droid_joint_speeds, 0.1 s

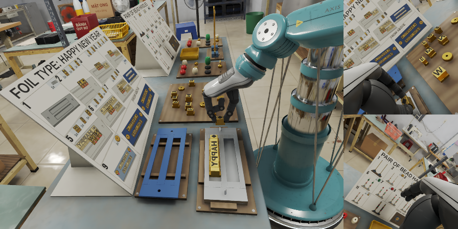R joints 42 8 -35 118 8 -114 38, 464 -89 320, 0 0 -100, 100 0 0, 96, tips 15 -12 123, 21 106 124, 4 106 125. L joints -38 48 -5 120 -1 -46 62, 266 378 51, 0 0 -100, -96 -28 0, 5, tips 15 -32 124, 15 -60 126, 7 -44 64. Torso joints 425. Base. Camera 170 821 379, 38 -73 -56, -92 -38 -13

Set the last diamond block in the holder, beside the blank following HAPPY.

[0.00, 0.00, 0.00, 0.00, 0.00, 0.00, 0.00, 0.00, 0.000, 0.000, 0.000, 0.000, 0.000, 0.000, 0.000, 0.000, 0.000, -0.10, 0.07, 0.10, -0.05, 0.06, 0.12, 0.02, 1.00, 0.000, 0.000, 0.000, 0.000, 0.000, 0.000, 0.000, 0.000, 0.000, 0.000, 0.000, 0.000, 0.00]
